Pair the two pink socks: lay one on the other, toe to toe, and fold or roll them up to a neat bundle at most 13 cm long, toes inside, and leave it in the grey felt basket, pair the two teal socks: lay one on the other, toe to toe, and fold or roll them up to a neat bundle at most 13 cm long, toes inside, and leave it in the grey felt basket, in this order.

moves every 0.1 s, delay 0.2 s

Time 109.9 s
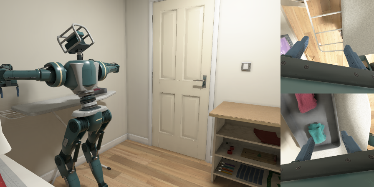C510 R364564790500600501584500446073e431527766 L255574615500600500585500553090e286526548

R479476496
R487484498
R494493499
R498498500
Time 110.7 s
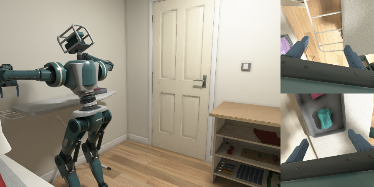C510 R352551788500600501584500445100e420523768 L255574616500600500585500553090e286526548

hold
hold
hold
hold
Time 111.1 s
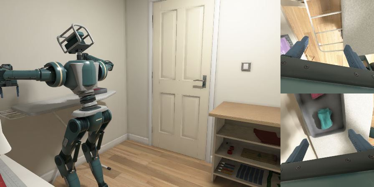C510 R352551788500600501584500445100e420523768 L255574616500600500585500553090e286526548

hold
hold
hold
hold
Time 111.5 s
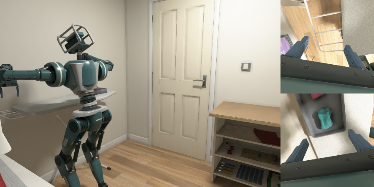C510 R352551788500600501584500445100e420523768 L255574616500600500585500553090e286526548

done
